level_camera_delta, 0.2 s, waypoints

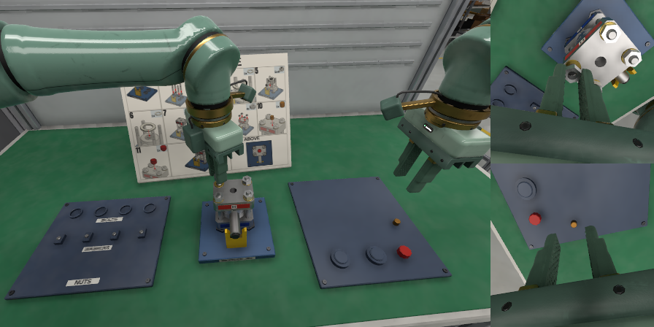R 294 289 285, 0 100 0, -8 0 100, 30. L -53 301 310, 0 100 0, 57 0 -82, 16. Base. Camera 431, 0 67 75, 100 0 0

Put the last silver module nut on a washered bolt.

R500500500500500500500 L500502500500500500484 B500500500
